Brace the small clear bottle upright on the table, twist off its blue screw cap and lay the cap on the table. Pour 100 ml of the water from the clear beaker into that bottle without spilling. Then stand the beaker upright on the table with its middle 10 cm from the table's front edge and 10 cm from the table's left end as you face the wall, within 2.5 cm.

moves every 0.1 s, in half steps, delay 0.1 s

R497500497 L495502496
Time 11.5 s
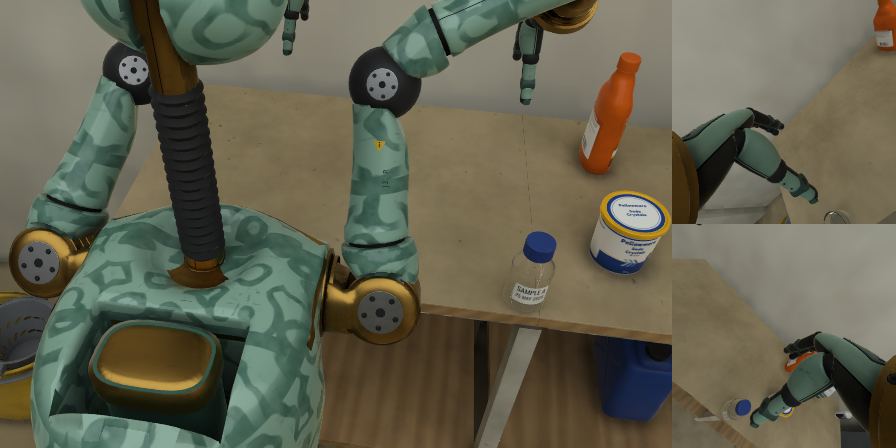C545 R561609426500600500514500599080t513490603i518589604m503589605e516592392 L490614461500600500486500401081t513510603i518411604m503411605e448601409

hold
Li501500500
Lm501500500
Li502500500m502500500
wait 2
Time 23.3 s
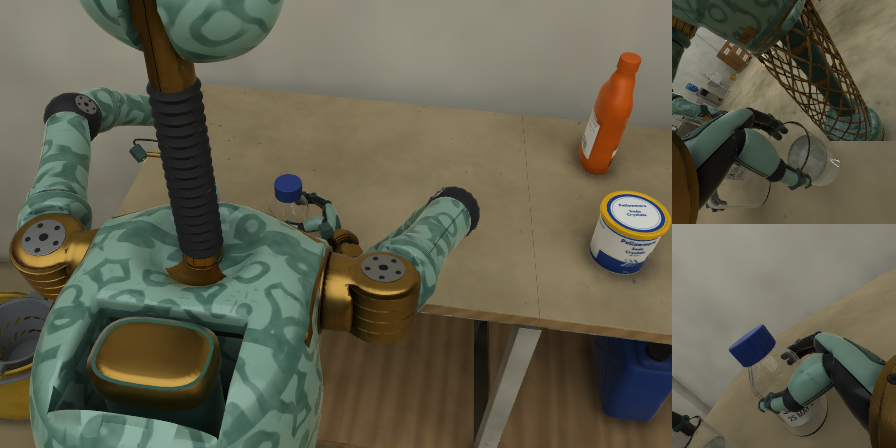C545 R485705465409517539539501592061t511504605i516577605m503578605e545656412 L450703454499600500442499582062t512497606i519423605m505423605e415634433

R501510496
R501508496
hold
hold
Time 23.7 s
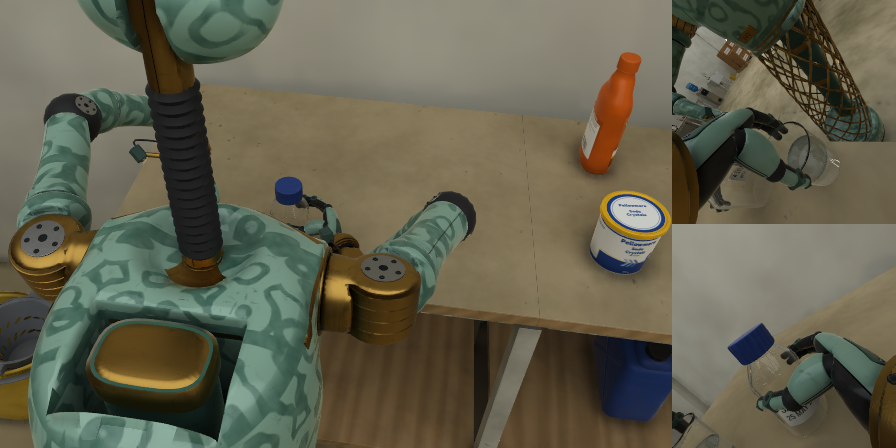C545 R486706465409517539539500592061t514504605i517577605m504578605e544657412 L451703454500600500442499582062t512497606i519423605m505423605e415635433

Lt501466497i499520500m501518498
Lt500490501i500506501m500505500
Lt500501500i500499500m500499500
Lt500502500i499498500m500498500
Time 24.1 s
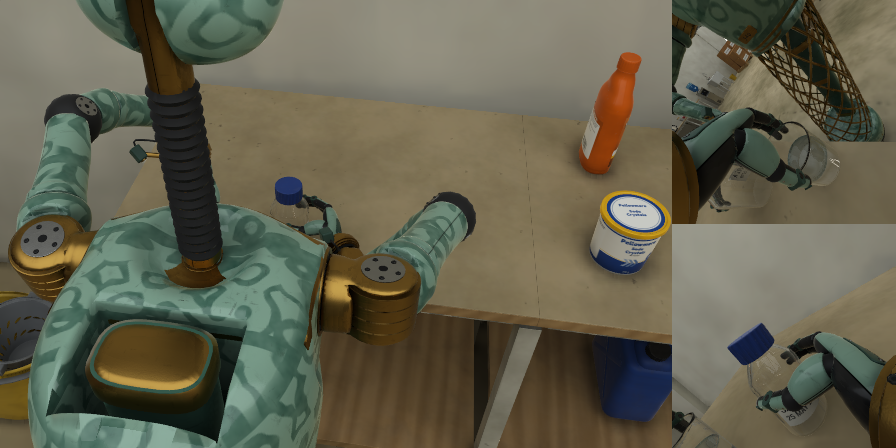C545 R486706465409517539539500592061t514504605i517577605m504578605e544658412 L451703454500600500442500582064t512499606i520422606m505422606e416635433

Lt500502500i499497500m500497500
L501500498t500503500i499495500m500495500
Lt501507499i500492499m500489500
Lt501508498i500493499m500491500
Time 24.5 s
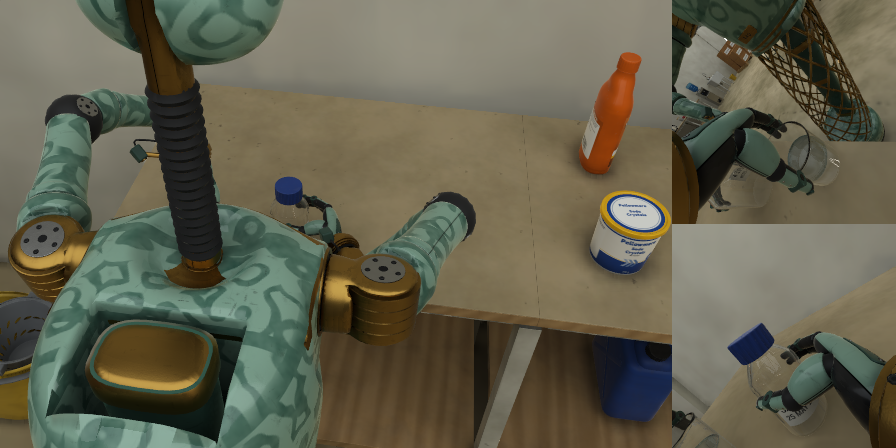C545 R486706465409517539539500592061t514504605i517577605m504578605e544658412 L451703454499600500442500582074t512504605i519417606m505418606e416635433

Lt501508498
Lt500504499
hold
Rt502552482i500466494
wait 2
L499498496
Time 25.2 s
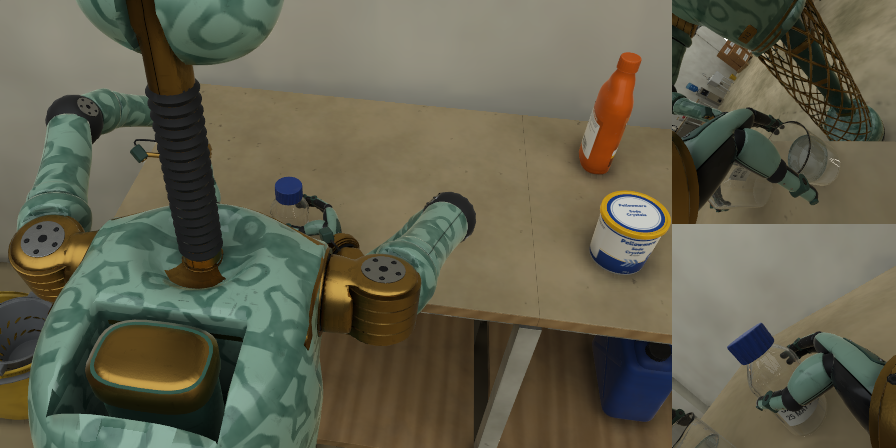C545 R486706465409517539539500592061t514504605i519577605m504578605e544658412 L451704454499600500442500582081t513511603i520411604m505410606e416635433

L499488496
L499478497
L499470497
L499464496
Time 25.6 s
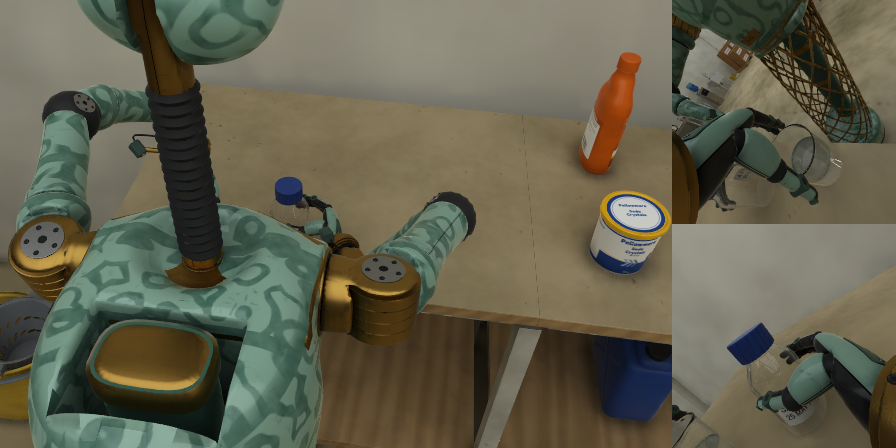C545 R486706465409517539539500592061t514504605i519577605m504578605e544658412 L451700454499600500442500582081t513511603i520411604m505410606e415633433

L499456496
L499456496500494500500
L501474498500470500500
L501492498500444500500
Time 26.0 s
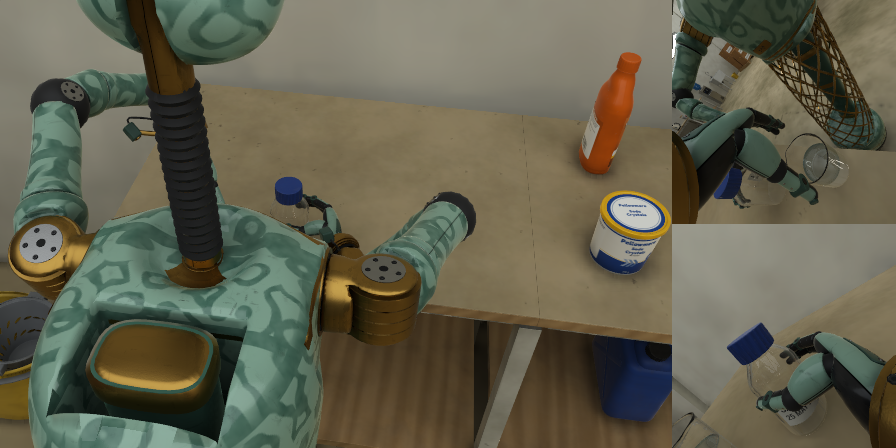C545 R486706465409517539539500592061t514504605i519577605m504578605e544658412 L451691454499600501438499579081t513511603i520411604m505410606e414628431

L499500497501420498500
L499500497501404498500
L499500496500398500500
L501500496500396500500
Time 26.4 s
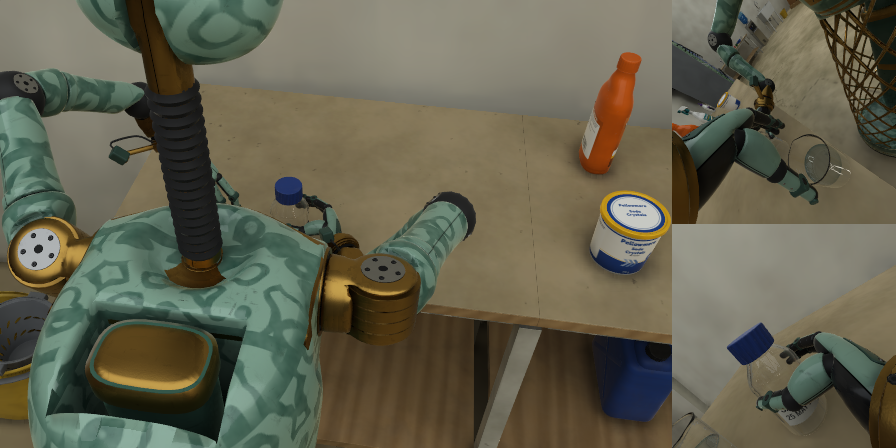C545 R486706465409517539539500592061t514504605i519577605m504578605e544658412 L451691454499600500404499526081t513511603i519411604m505410606e402622426

L501500498501396498500
L503498499501396498500
L503498499500398500500
L503500499500398500500
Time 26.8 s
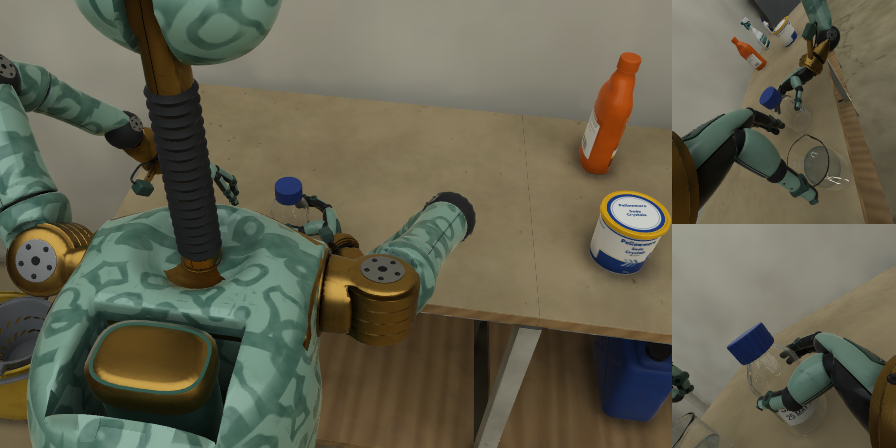C545 R486706465409517539539500592061t514504605i519577605m504578605e544658412 L451691453500600500414500449081t513511603i519411604m505410606e401610418

L500500500500396500500e595458495
L498500499502400501500
L498500499502416501500
L502498501501438496500
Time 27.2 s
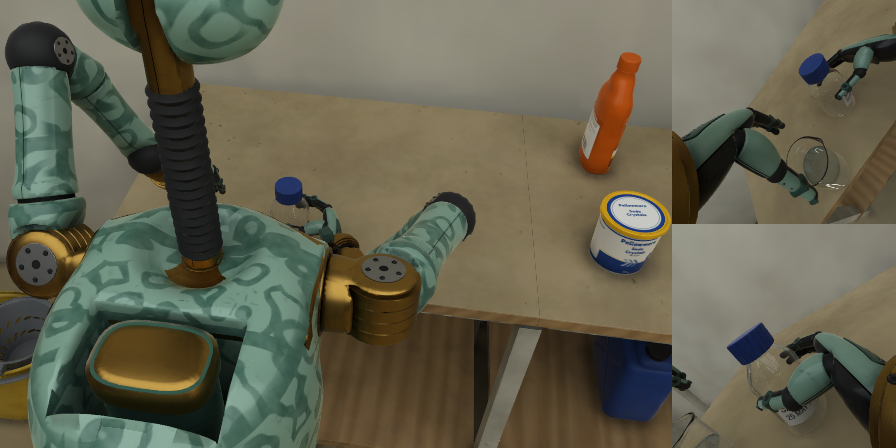C545 R486706465409517539539500592061t514504605i519577605m504578605e543657412 L451691454500600500473500404081t513511603i519411604m505410606e421600416

L507496505498468482500
L512492508496490469500
L511490512497500465500
L511488512498502463500
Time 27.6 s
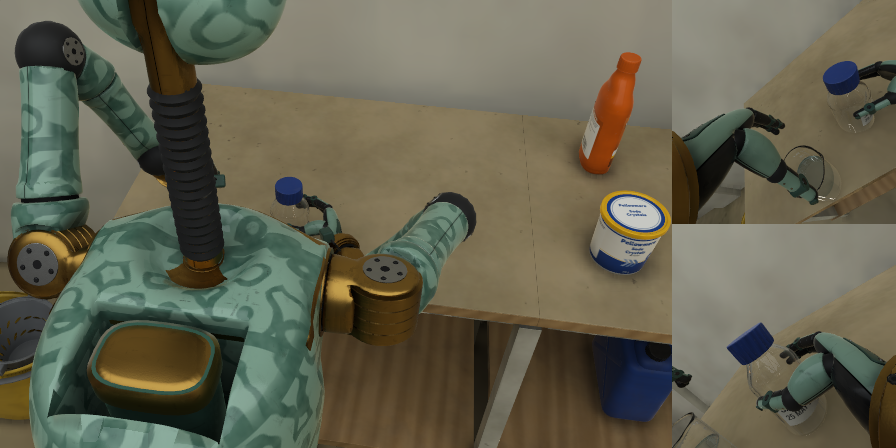C545 R486706465409517539539500592061t514504605i519577605m504578605e543658412 L453690455516599499495500400081t513511603i519411604m505410606e423599416

L513488511498500463500
L513490511498500463500
L513490511498500463500
L513490511498500463500
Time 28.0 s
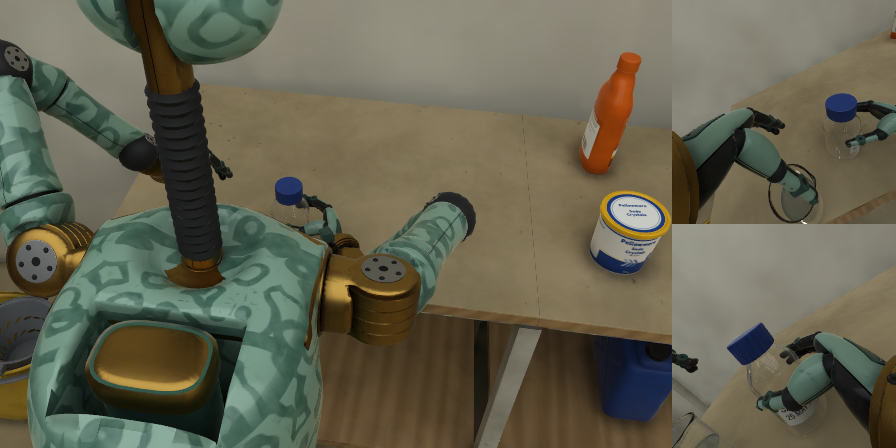C545 R486706465409517539539500592061t514504605i519577605m504578605e543657412 L457687458542591497494500400081t513511603i519411604m505410606e406606418

L516492510498500463500
L516494510498500463500
L515498512498500463500
L515500512500500464500
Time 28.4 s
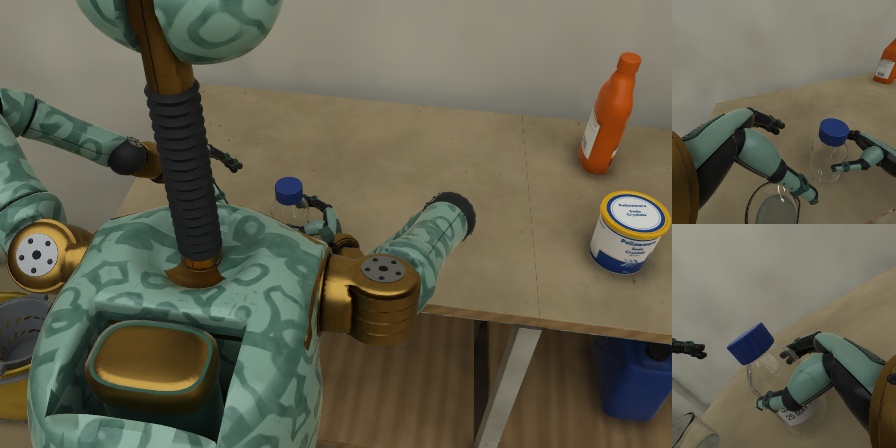C545 R486706465409517539539500592061t514504605i519577605m504578605e544657412 L461685461566575496494500400081t513511603i519411604m505410606e393619418

L516504510498500463500
L516506510498500463500
L515508512498500463500
L513510511498500463500
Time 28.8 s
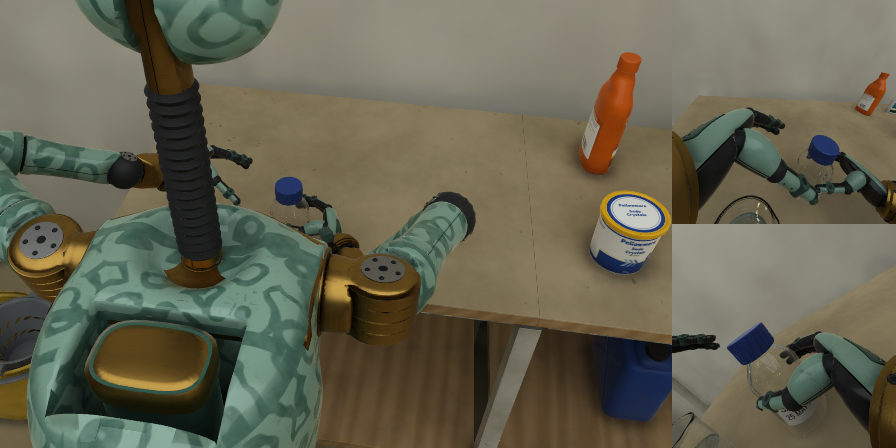C545 R486706465409517539539500592061t514504605i519577605m504578605e544657412 L465685464584554495494500400081t513511603i519411604m505410606e385637418

L512510508499500468500
L513508507499498474500
L509506503498498480500
L506504502500500487500
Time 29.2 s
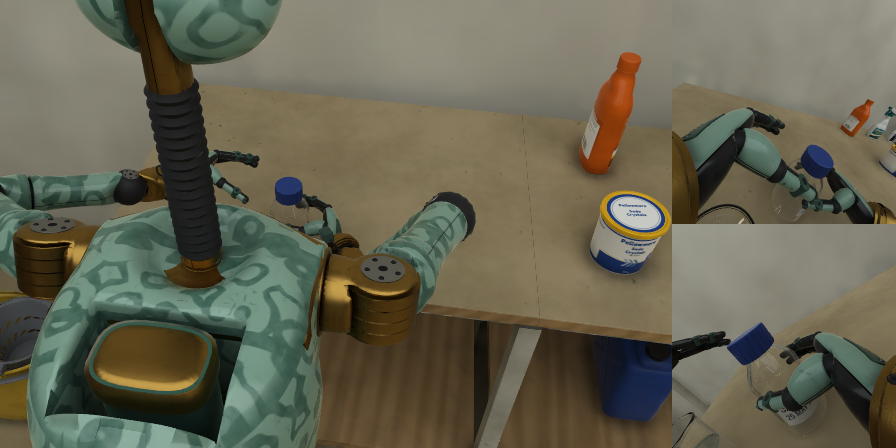C545 R486706465409517539539500592061t514504605i519577605m504578605e544657412 L468687466594535494494500400081t513511603i519411604m505410606e384656414

L503500499500500494500
hold
L501500498
hold
L507502498
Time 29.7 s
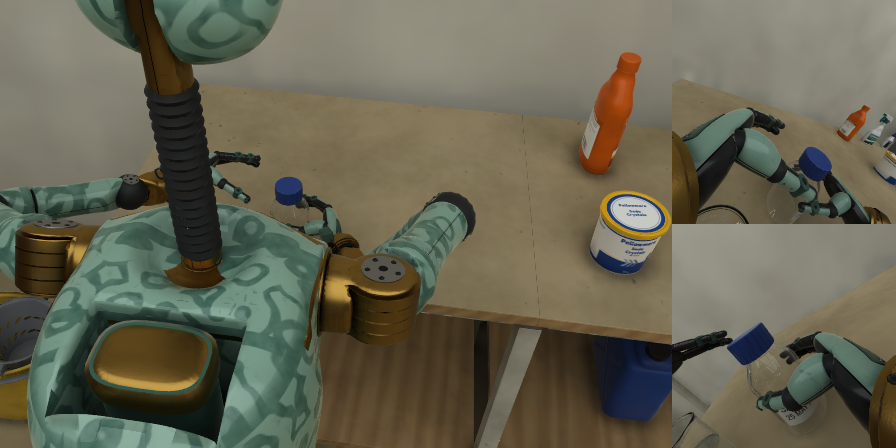C545 R486706465409517539539500592061t514504605i519577605m504578605e543657412 L468687466595531494494500400081t513511603i519411604m505410606e384661412

L527508495
L549516494
L559520495
L559518495
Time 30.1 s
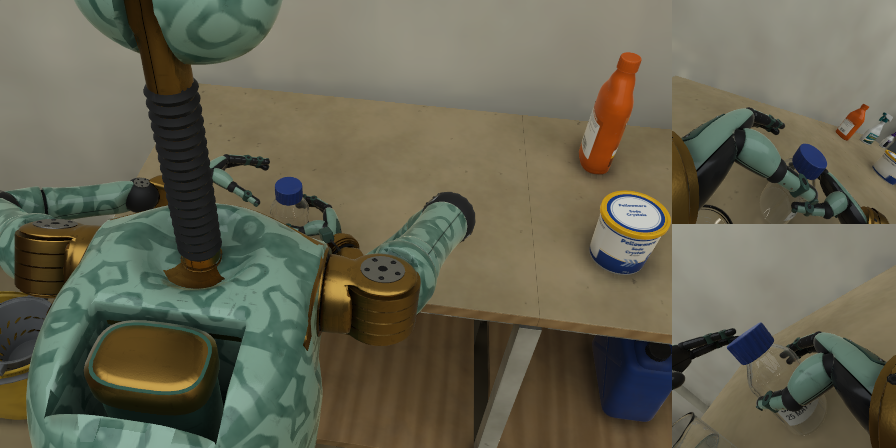C545 R486706465410517539540500592061t514504605i519577605m504578605e543657412 L474689466595531494494500400081t513511603i519411604m505410606e388662415

L544514494
L527508495
hold
hold
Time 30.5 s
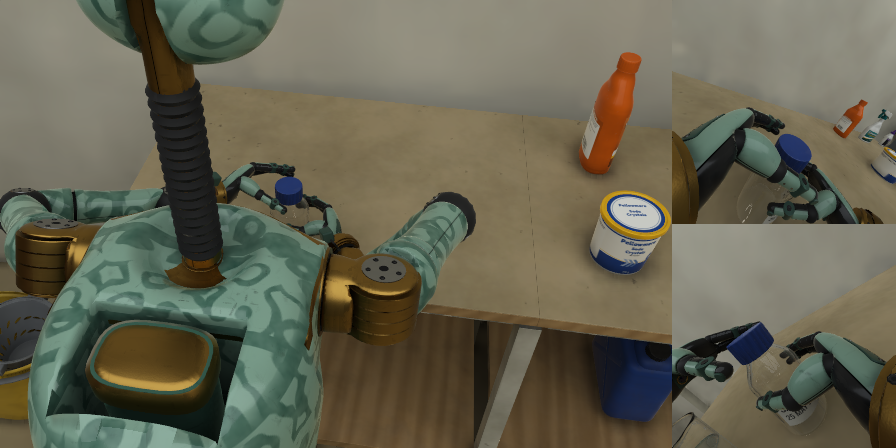C545 R486706465409517539539500592061t514504605i519577605m504578605e543657412 L484692465595531494494500400081t513511603i519411604m505410606e395665420

L499500497t500499500i501501500m501501499
Lt500495502i501505501m501505500
Lt500494502i500506501
Lt500494501i500506500m500505500
